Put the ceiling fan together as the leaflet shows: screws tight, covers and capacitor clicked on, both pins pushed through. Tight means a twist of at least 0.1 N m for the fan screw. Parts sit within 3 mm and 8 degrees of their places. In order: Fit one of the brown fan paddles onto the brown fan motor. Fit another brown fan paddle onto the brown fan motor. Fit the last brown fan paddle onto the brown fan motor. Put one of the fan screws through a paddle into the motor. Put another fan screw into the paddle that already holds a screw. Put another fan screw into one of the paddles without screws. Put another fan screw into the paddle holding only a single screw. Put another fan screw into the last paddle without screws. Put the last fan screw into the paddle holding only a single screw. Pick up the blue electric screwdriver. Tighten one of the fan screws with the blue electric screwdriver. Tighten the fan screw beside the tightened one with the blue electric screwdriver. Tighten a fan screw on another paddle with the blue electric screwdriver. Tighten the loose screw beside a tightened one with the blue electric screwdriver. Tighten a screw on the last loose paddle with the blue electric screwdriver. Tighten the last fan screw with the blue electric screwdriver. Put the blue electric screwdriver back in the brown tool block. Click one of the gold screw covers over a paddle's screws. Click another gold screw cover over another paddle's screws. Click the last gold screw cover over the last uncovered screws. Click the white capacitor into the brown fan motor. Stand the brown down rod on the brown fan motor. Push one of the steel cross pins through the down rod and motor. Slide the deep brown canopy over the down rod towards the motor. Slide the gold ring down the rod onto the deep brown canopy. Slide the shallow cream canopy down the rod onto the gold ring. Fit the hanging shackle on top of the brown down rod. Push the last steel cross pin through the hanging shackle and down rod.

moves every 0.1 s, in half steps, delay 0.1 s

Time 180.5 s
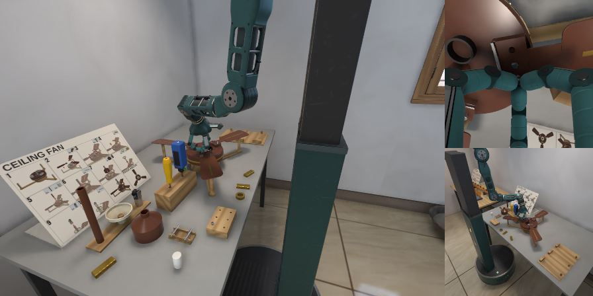C524 R476599465500600500451500413005t500489636i510506636m491505636e515526407

Ri495496496m505495496
R500506497i495496496m505495496
Ri495496496m505495496
Ri495496496m505495496
R500504497i495496496m505495496
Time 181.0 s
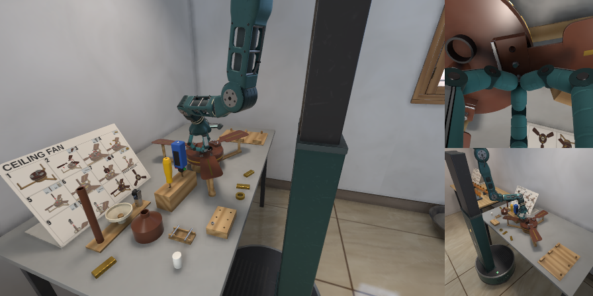C524 R476599465500600500451500413005t500489636i510506636m491505636e515526407

R499498498i495496496m505495496
R500488500i495496496m505495496
R500478500i495496496m505494496
R502478499i495496496m505494496
R502488499t500505497i495496496m505494496
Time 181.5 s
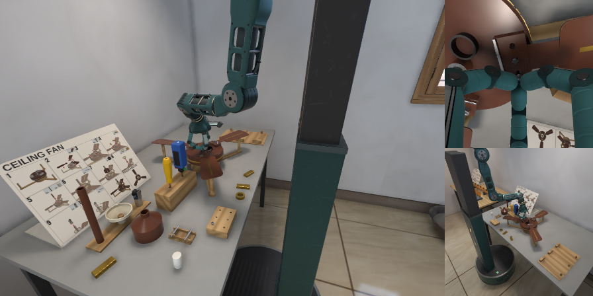C524 R476596465500600500451500413005t500489637i510506636m491505637e516526407

Ri495496496m505494496
Ri495496496m505494495
Ri495496496m505494495
R498504501i495496496m505494495
R498512504i495496496m505494495
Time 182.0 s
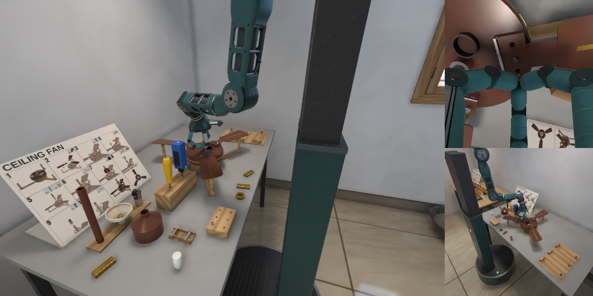C524 R476596465501600500451500413005t500489637i510506636m491505637e516526407

R498516504i495496496m505494495
R498512504i495496496m505494495
R498508501i495496496m505494495
R502506499i495496496m505494495
R503504498i495496496m505494495
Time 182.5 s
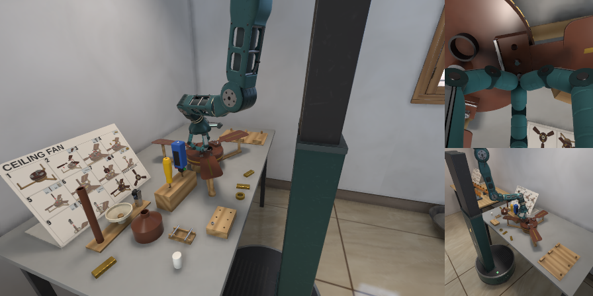C524 R476599466501600500451500413005t500489637i510506636m491505637e515526407

R503504500i495496496m505494495
R500502503i495496496m505494495
R496500501i495496496m505494495
R496500498t500503497i497497498m503496497
R499500496i497497498m503496497
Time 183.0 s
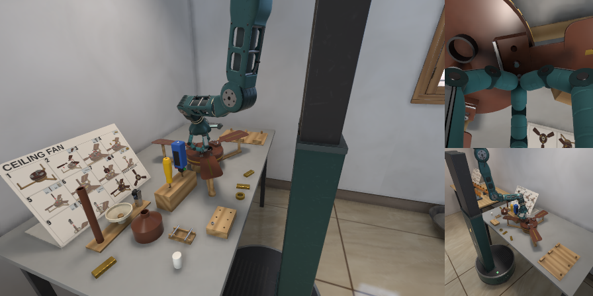C524 R476599465501600500451500413005t500489637i510506636m491505637e515526408

R505500496i497497498m503496497
R506500501i498497498m503496497
R504502505i497497498m503496497
R498504504i497497498m503496497
R496502501i497497498m503496497
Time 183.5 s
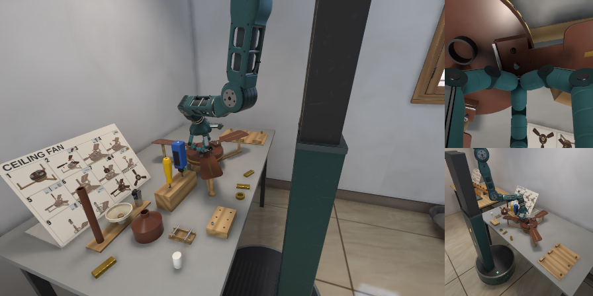C524 R476600466500600500451500413005t500490636i509505636m490506637e515526407

R498500497
R500500497t500501500i496498497
R502502499i495497496m505497496
R501502502t500501500
Rt500501499i495497496m506497496
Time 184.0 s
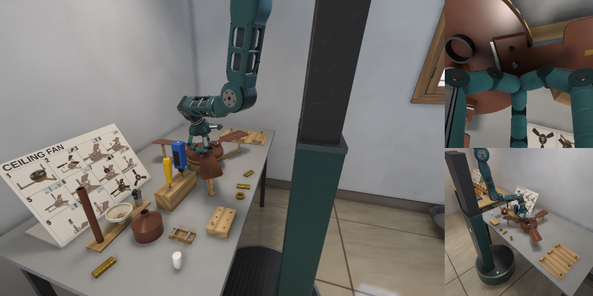C524 R476600465500600500451500413002t500492634i509505636m491505636e515526407

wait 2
Rt500499500i496498496m504497496
Rt500495501i501500498m499500498
Rt500490503i506503500m494504500
Rt500489502i507504501m492505501
Rt500492502i507504502
hold
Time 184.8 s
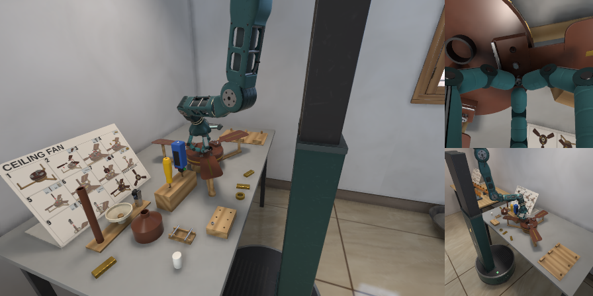C524 R476600465501600500451500413017t500482636i514508636m486508636e515526407

hold
hold
hold
hold
R500476500
R498446501
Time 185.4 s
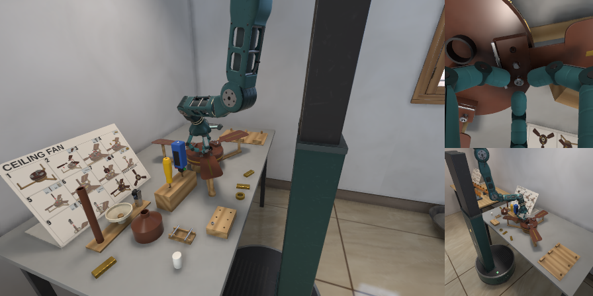C524 R476598465501600500451500413023t500480637i517510637m483510636e515526407

R489416506502498499500
R479400506502498499500
R460402493501496502500
R442416476500494503500
R430440452498490507500
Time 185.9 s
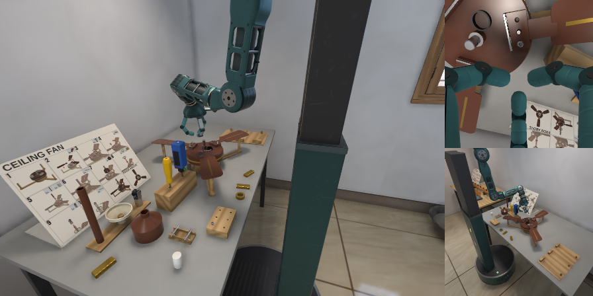C524 R468575464499600502454501411023t500480637i517510637m483510636e513526408

R428462434497488510500
R433482420497486510500
R437494412497486510500
R447502405494486509500
R453506400494486509500
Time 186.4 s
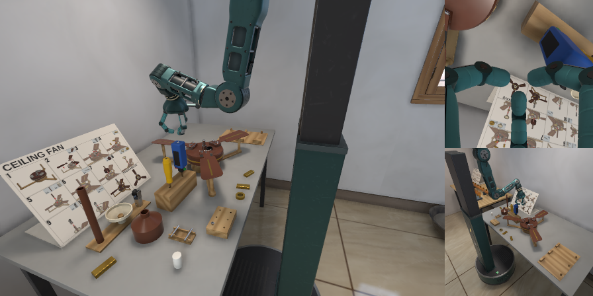C524 R451570443492600499465496406023t500480637i517510637m483510636e510526405

R464510397494486509500
R472512396494486509500
R482512392494486509500
R489510388494486509500
R498510387493486508500
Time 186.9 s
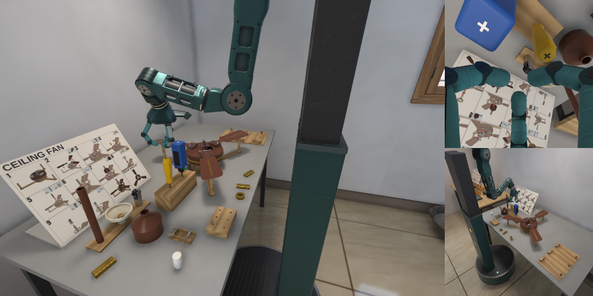C524 R444572415484599494477491403023t500480637i517510637m483510636e514526401

R506512388492486506500
R518518390492488506500
R528524390492488506500
R540530393492488503500
R550532400491488502500
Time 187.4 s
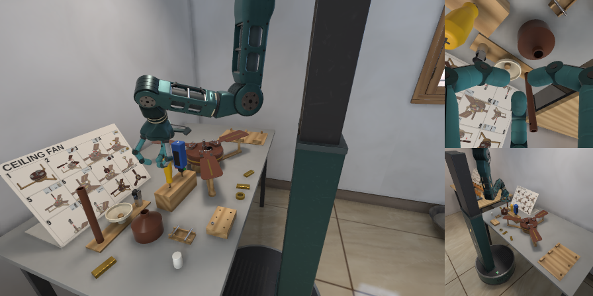C524 R449577386480597487489485402023t500480637i517510637m483510636e520527399

R559538411493488500500
R566542424494490499500
R575550437495492496500
R582558449497496492500
R585568470500500490500
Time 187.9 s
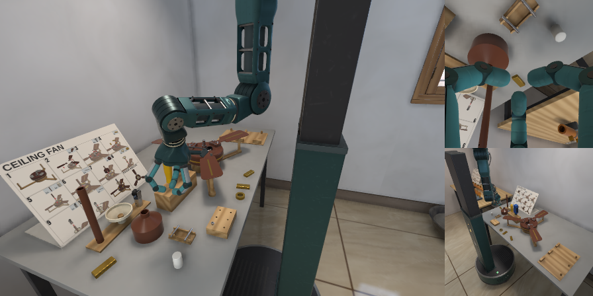C524 R467589367483597483496482402023t500480637i517510637m483510636e525527403

R584576485506502488500
R578580507509506486500
R568578522512508483500
R551564529514510485500
R536546525512508489500
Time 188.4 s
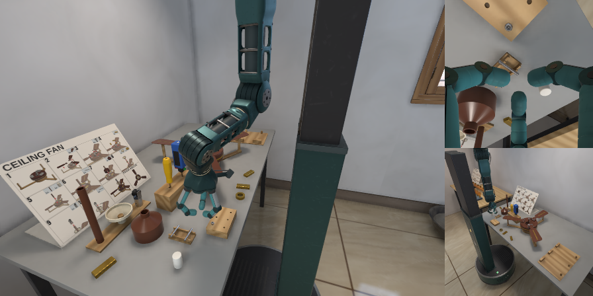C524 R486608369494600493489492401023t500480637i517510637m483510636e525527404

R524532522508506491500
R519522518507504492500
R515518516505504494500
R515516514505504496500
R509510508
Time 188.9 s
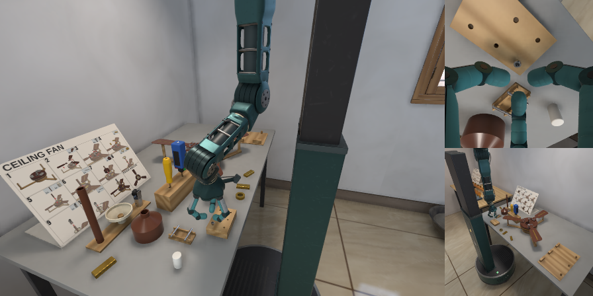C524 R491615374499600499484499401023t500480637i517510637m483510636e525527403

hold
hold
R500518500502500499500
R500536500
R499534498502500499500
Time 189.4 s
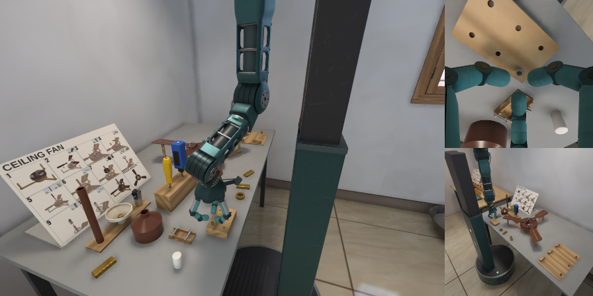C524 R492619374500600500484500401023t500480637i517510637m483510636e523527401

R497522500
R497510500
hold
hold
R502502499t500504500i497498500m502499500
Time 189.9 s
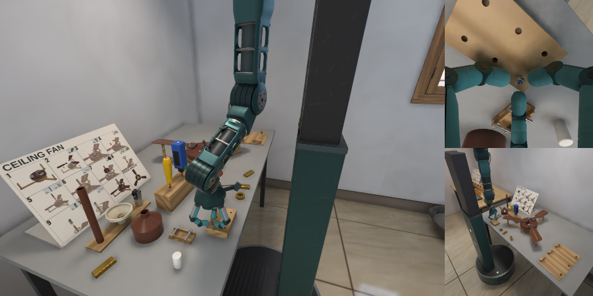C524 R491622374500600500484501401023t500480637i517510637m483510636e522527399

Rt500506500i495497500m504497500
hold
Rt500505500i495497500m504497500
Rt500504500i495497500m504497500
Rt500504500i495497500m504497500
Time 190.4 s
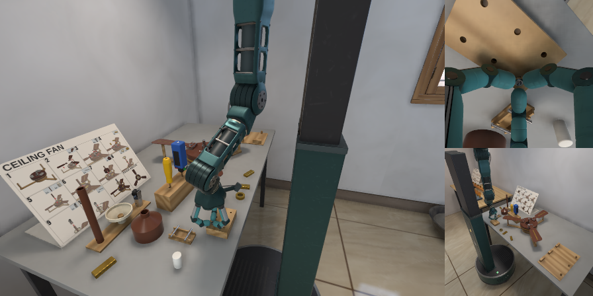C524 R491622374500600501484501401009t500488637i511506637m488507637e521527399

Rt500505500i495497500m505497500
Rt500500499i499499499m501500499
Rt500502498i496498497m504498497
Rt500503497i495497495m505497495
R499500498
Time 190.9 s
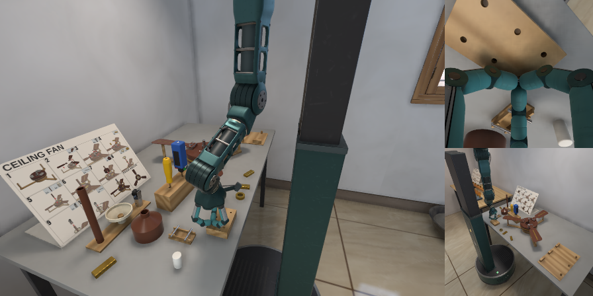C524 R491622374500600501484501401005t500489637i509505637m490506637e522527399

R500492500t500504497i494497495m506497495
R499480498m506496495
R493464490497498502500
R480452480492496506500
R462440469487492510500
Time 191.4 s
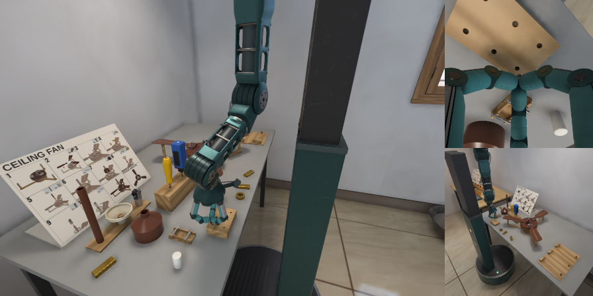C524 R490615372498600498486498401005t500489637i509505637m490506637e524527402

R444430462484488515500
R432422466484490515500
R424418479486494515500
R420424497491500514500
R420434517495504514500
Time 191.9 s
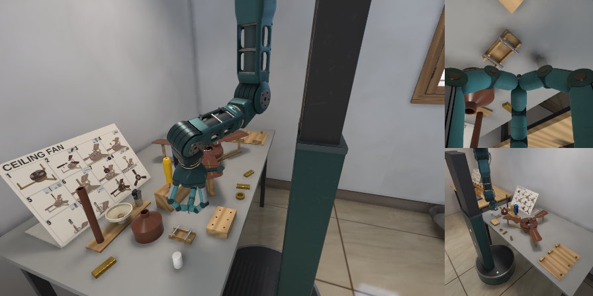C524 R472595365486598485493484402005t500489637i509505637m490506637e525527403

R421444538498510511500
R425450556502514509500
R430456570503518508500
R437460577505520504500
R442468586507522502500
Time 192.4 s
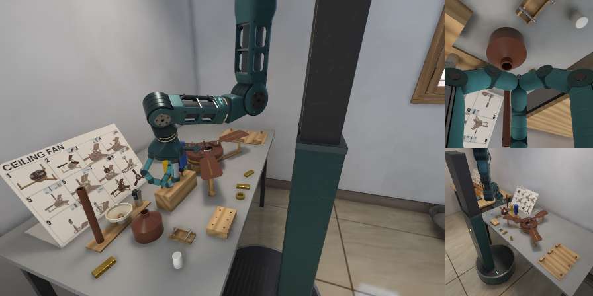C524 R453582380478597488482483403005t500489637i509505637m490506637e521527400

R445472593507524502500
R456476602507524500500
R468476608506524498500
R480478610506526498500
R487478610506526498500
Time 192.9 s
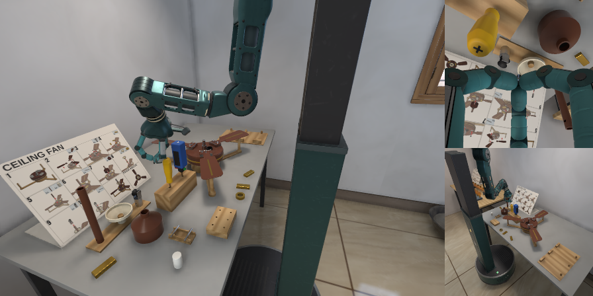C524 R442576407477597497461488409005t500489637i509505637m490506637e514526400

R496480608506526495500
R502484606506526495500
R510488607506528495500
R516488608505528496500
R527488607504526495500
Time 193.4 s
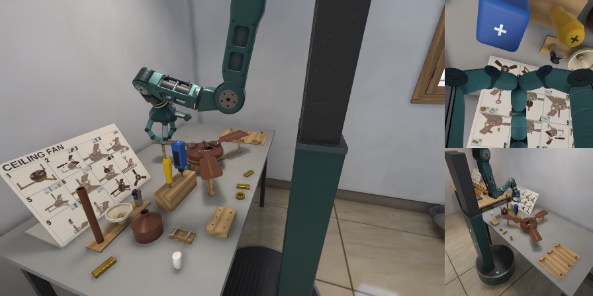C524 R444571435481598505440493420005t500489636i509505637m490506637e507525404

R535490604502526493500
R546494598502526493500
R554498592502528493500
R564502587502528493500
R574506582501528492500
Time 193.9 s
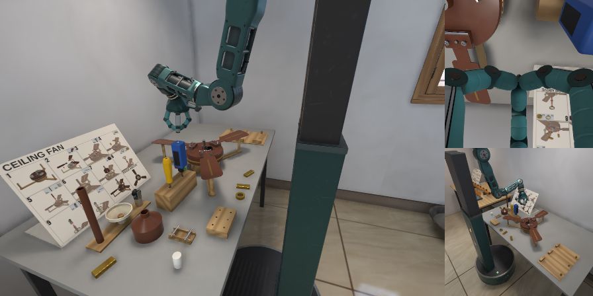C524 R456570461489599510423497437005t500489636i508505637m490506637e505524411

R585516571498526491500
R593528558497528492500
R589550533494526492500
R576568508492524493500
R554580485491518494500m506495495
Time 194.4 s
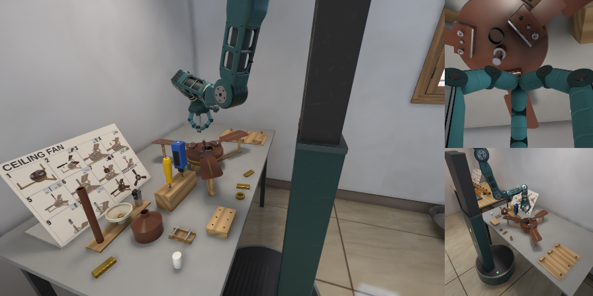C524 R479580473497600506410500456005t500489636i508505637m490506637e510525414

R534578475491514494500
R518556477495510496500
R511534484496506498500
R509522488i495497497m506495495
R509520488496502498500m506495495
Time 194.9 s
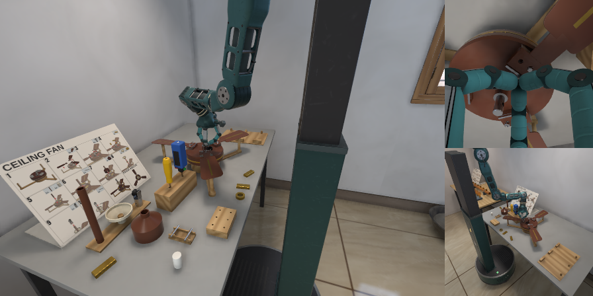C524 R484594468500600501407500464005t500489636i508505637m490506637e512525413

R504512492499502498500m506495495
Rm506495495
R500500500500500500500i495497496m506495494
Rm506495494
R500500500t500503498i497498498m505496496
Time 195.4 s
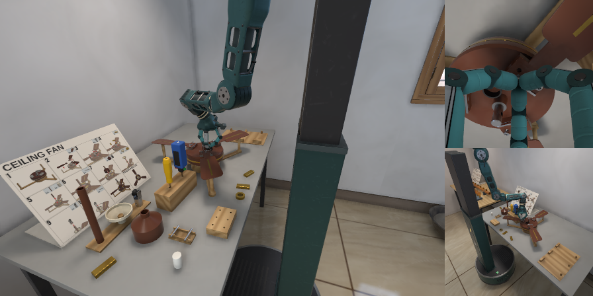C524 R485595467501600500406501465005t500489636i508505637m490506636e512525413

R499506498m505496496
R499514498m505496496
R497516500m505496496
R497512500m504496496
R497508500m504496496
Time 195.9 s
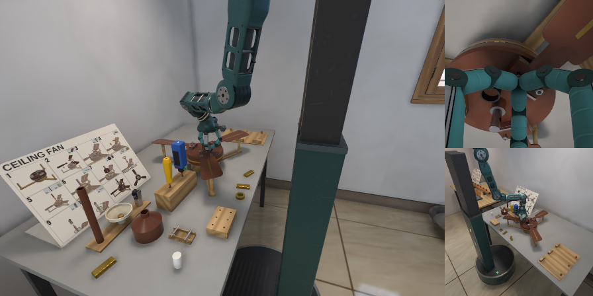C524 R485598467501600500406501465005t500489637i508505637m490506636e511525413

Rm504496496
Rt500503497m505496496
R500502497t500504497i496498497m505495496
R502504499m506495496
R503504500i495497497m506495495
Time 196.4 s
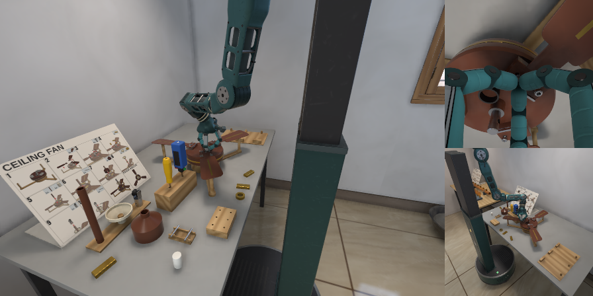C524 R484598467501600500407501465005t500489636i509505637m490506636e511525413

R501504502i495497497m506495495
R498504501m506495495
R497506500m506495495
R499506498m506495495
R500506497m506495495
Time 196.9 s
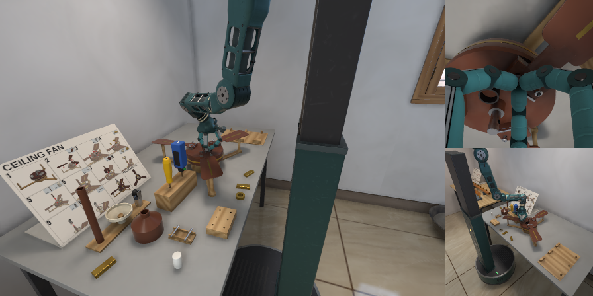C524 R484598467501600500407501465005t500489636i509505636m490506636e511525413

R503508498m506495495
Rm506495495
R500508500m506495495
Rm506495496
R500510500m506495496
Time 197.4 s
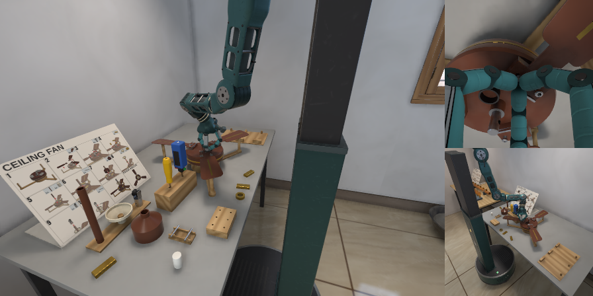C524 R485598467501600500407501465005t500489636i509505636m490506636e511525413

Rm506495496
Rm506495496
Rm506495496
R499508498m506495496
Rm506495496
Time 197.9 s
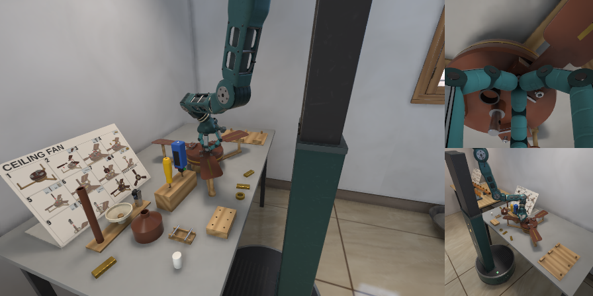C524 R485599467501600500406501465005t500489636i509505636m490506635e511525413

R499504498m505495496
R499496498m505495496
R498486497t500505497m506495496
R498478497m505495496
R500484497m505495496
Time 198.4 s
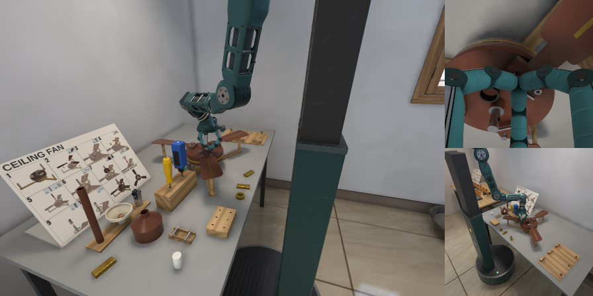C524 R484596466501600500407501465005t500489636i509505637m490506636e511525413

Rm505495496
Rm505495496
Rm505494496
Rm505494496
Rm505494495
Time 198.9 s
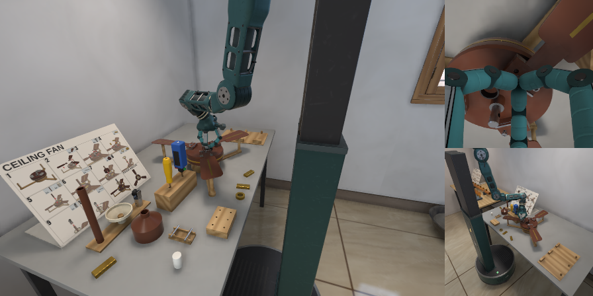C524 R484595466501600500407501465005t500489636i509505637m490506636e511525412

R501502502m505494495
R503508500m505494495
R503514500m505494495
R503516500m505494495
R501512502m505494495
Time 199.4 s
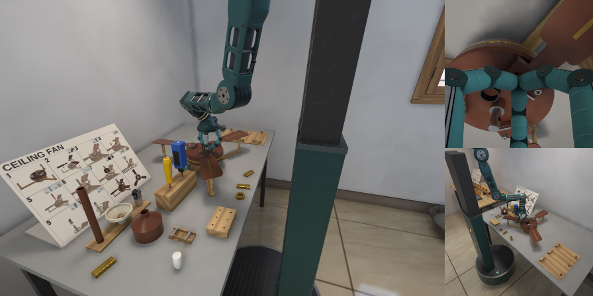C524 R485598466501600500406501465005t500489636i509505637m490506636e511525413

Rm505494495
R500502500m505494495
R501502502m505494495
Rm505494495
R497502500m505494495
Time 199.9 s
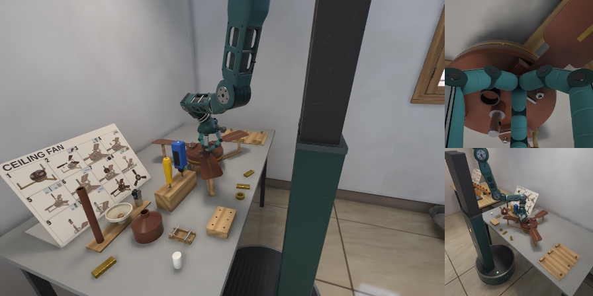C524 R485599467501600500406501465005t500489636i509505637m490506636e511525413

R496502498m505494495
R499502496m505494495
R503500498m505494496
R506500501m505494496
R504500505m505494496
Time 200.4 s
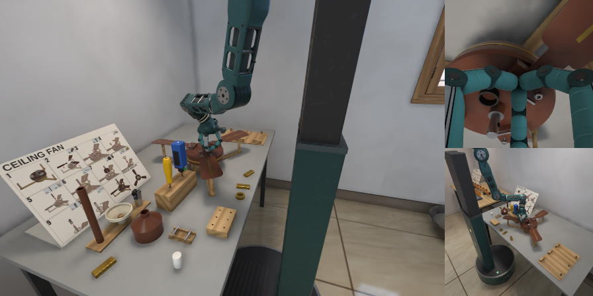C524 R485599466501600500407500465005t500489636i509505637m490506636e511525413

R500502503m505494496
R497504500m505494496
R498504497m505494496
R500502497i495497496m505494496
Rm506494495
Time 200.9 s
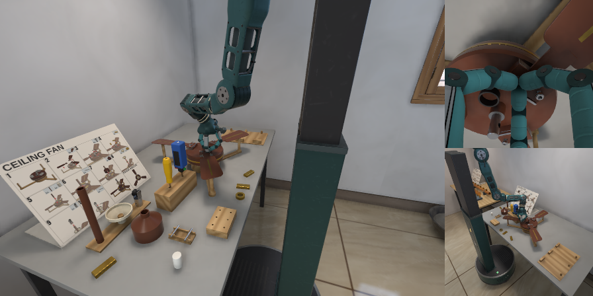C524 R485600467501600500406501465005t500490636i509505637m490506637e511525413

R502502499m506494495
Rm505494495
Rm505494495
Rm506494495
Rm506494494
Rt500502498i498498498m503497497
Rt500500501i499500500m501500500
Rt500499500i501501500m499500500
Rt500498500i502501500m498501500
Rt500497500i503502500m498501500
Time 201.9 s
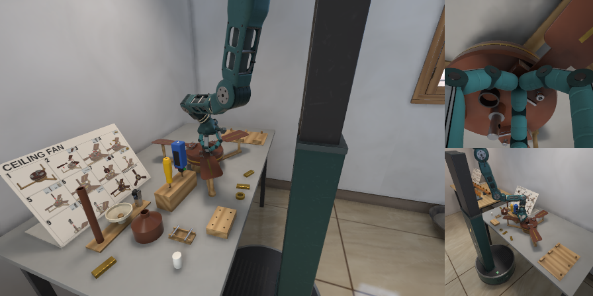C524 R485600467501600500407501465006t500489636i509505637m489506637e511525413

Rt500496500i503502500m497502500
Rt500493500i507504500m493504500
Rm495503500
R500500500m497501500
hold
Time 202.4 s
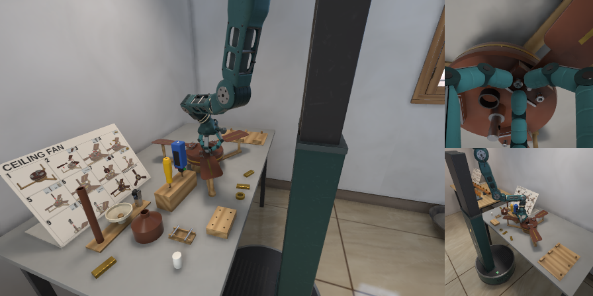C524 R485600466501600500406501465021t500481636i516509637m483510637e511525413

hold
hold
hold
R500484500
R501468502
R501464502
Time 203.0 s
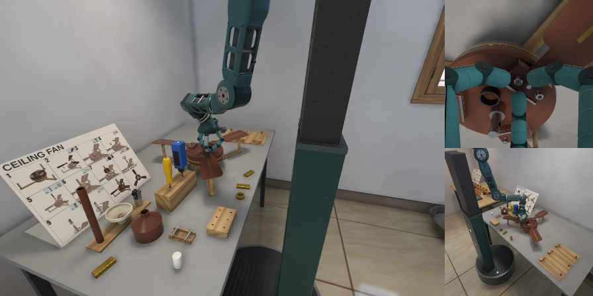C524 R485597467501600500407501465022t500481636i517510637m483510637e512525412

R501470502
R500472500
R498474501
R497484500500498500500
hold
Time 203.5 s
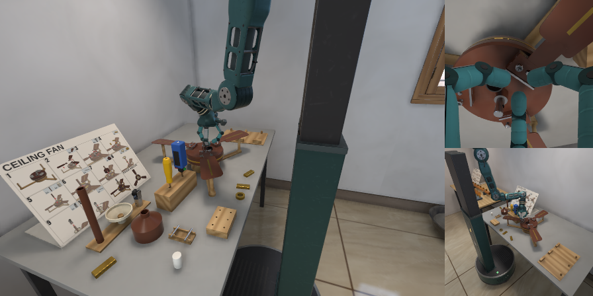C524 R485590467501600500407500464022t500481636i517510637m483510637e512525412

hold
hold
Rt500498503i502501502m498501502
Rt500485511i514508511m487508511
Rt500464518i534520518m466519518
Rt500447513i548528513m452528513
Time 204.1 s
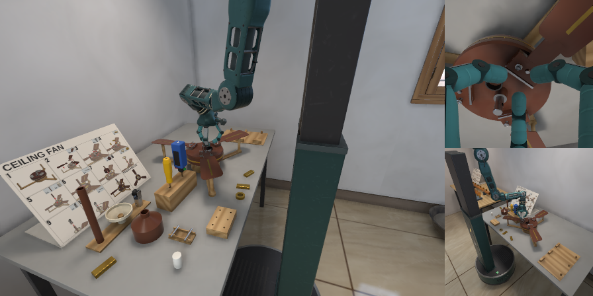C524 R485590467501600500407501464054t500465648i530518648m469518649e512525412

Rt500454505i543525504m458524504
Rt500471498
Rt500487498
hold
hold
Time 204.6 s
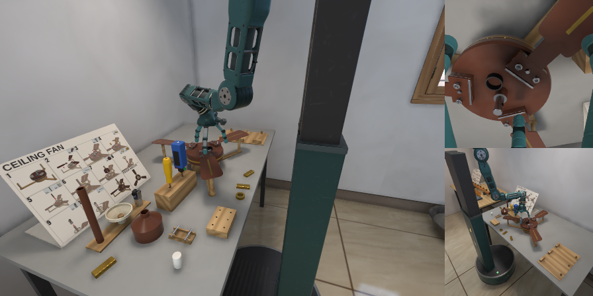C524 R485590467501600500407501464148t500416653i573542653m428542653e512525412

R501484502500498500500t500502500i499499500m500500499
R498464501500494500500t500512500i494497500m505497500
R494436495500482500500t500512500i490494500m510494500
R486420485500468500500t500510500i491495500m510494500
R481424472500452500500t500506500i491495500m509495500
